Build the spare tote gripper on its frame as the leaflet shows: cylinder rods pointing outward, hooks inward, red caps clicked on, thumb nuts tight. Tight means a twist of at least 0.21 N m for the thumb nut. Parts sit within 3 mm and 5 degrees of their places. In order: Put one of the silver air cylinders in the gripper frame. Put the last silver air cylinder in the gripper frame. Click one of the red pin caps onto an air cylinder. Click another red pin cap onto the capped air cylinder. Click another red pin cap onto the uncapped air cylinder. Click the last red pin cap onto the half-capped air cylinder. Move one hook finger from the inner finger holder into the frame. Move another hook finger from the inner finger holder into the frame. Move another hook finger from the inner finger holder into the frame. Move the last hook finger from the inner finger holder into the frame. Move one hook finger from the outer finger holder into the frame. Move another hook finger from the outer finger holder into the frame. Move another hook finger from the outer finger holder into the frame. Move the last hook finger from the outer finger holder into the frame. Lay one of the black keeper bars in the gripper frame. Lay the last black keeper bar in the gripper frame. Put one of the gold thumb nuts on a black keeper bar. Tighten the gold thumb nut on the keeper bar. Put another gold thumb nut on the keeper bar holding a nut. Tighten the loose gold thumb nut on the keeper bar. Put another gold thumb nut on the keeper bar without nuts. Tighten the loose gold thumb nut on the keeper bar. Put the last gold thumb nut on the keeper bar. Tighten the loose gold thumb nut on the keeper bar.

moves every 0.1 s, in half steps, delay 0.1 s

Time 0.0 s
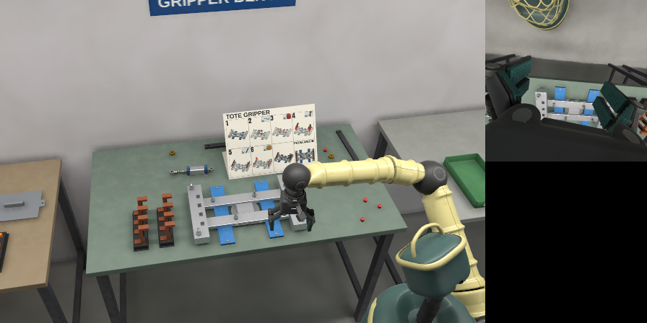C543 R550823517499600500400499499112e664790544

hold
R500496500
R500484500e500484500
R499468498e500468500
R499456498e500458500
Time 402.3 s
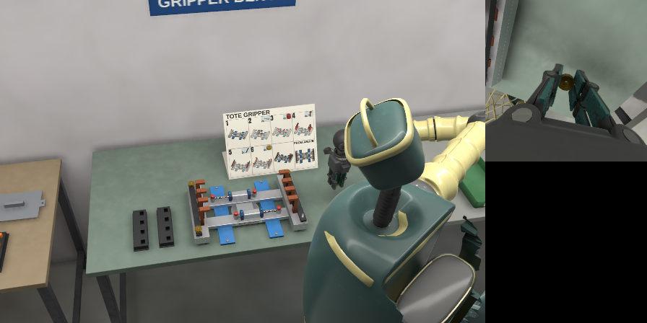C543 R604865608500600501588499548023e711765581

R425496406496420501500
R418498413496436501500e422482559
R417502420498454501500e402482564
R416510429498476501500e390486565
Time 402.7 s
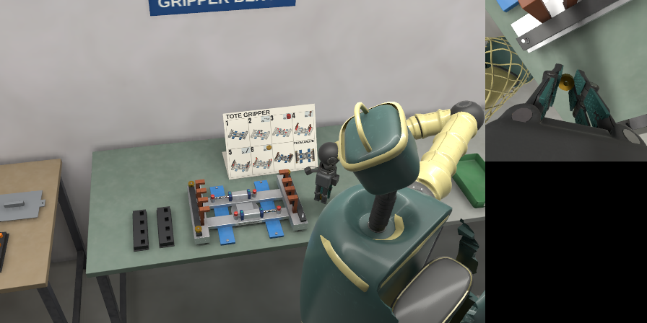C543 R587864587501600501545499589023e698761592

R423514441e394488554
R443518457
R468520476499500503500
R488512490
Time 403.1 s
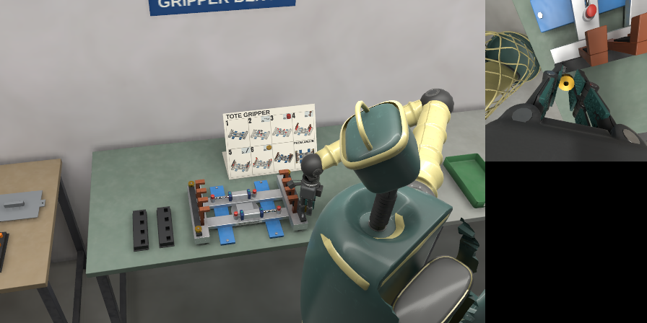C543 R572867575501600500535499594023e676759604

hold
hold
hold
hold
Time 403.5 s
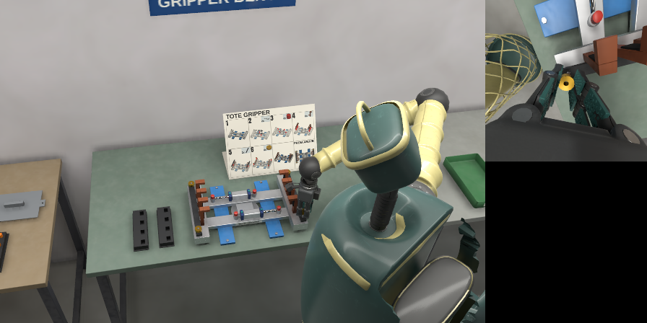C543 R570869573500600499535501594023e673759605

hold
R500500500
hold
hold
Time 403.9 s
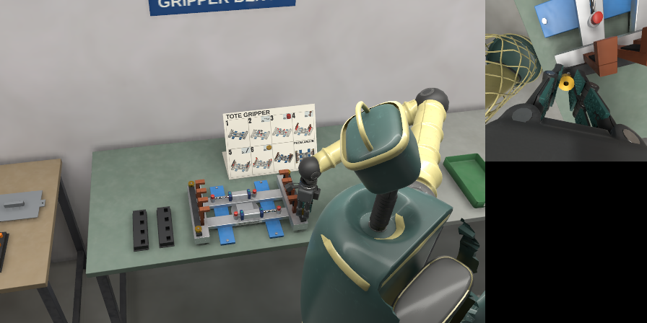C543 R570868573500600500535501594023e673759605

hold
hold
R500500500
R501500502
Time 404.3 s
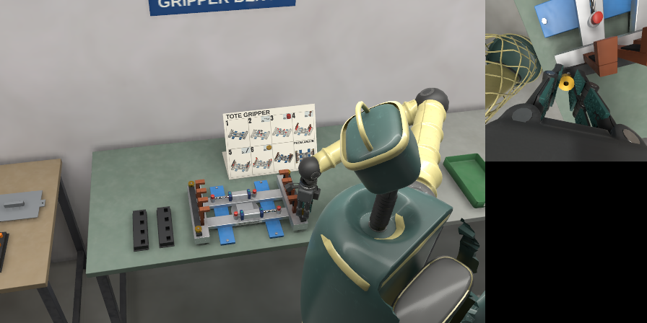C543 R570868573500600500535500594023e673759605

R501500502
hold
hold
R497502503
R496504508
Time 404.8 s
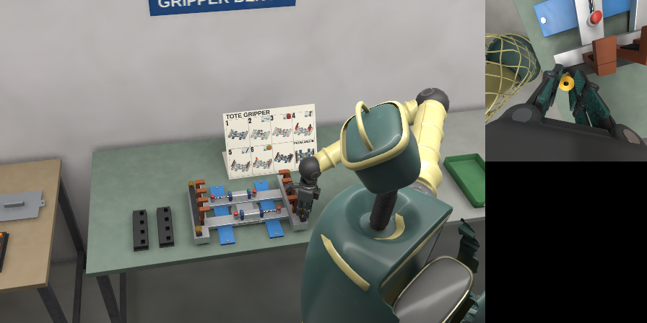C543 R570869574500600500535500594023e674759605

R498504507
hold
R499498498502500499500
hold
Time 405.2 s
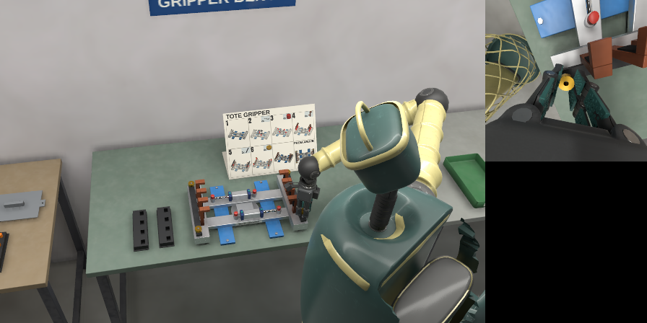C543 R570870575500600500535500594023e673759605

hold
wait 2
R499500498
R499502496
hold
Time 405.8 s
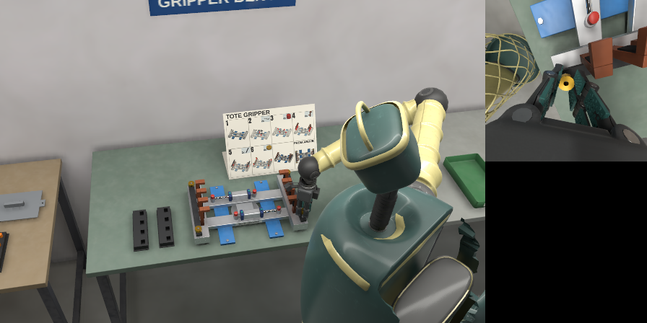C543 R570869575500600500535500594023e673759605

hold
R499498498
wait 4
R499502498
R500504500
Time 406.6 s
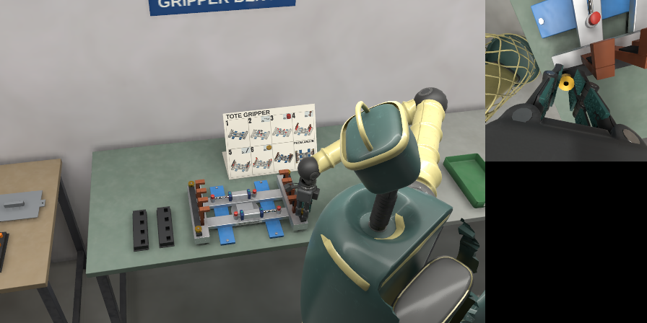C543 R570870575500600500535500594023e672759605

R500504500
R499504498
R499506498
R497506499
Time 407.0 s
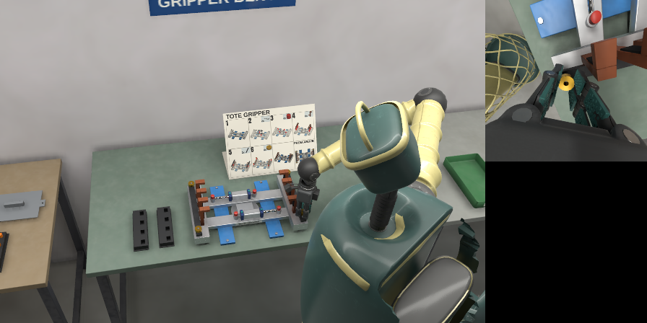C543 R570871575500600500535500594023e672759606

hold
hold
hold
R497502499
R497506499
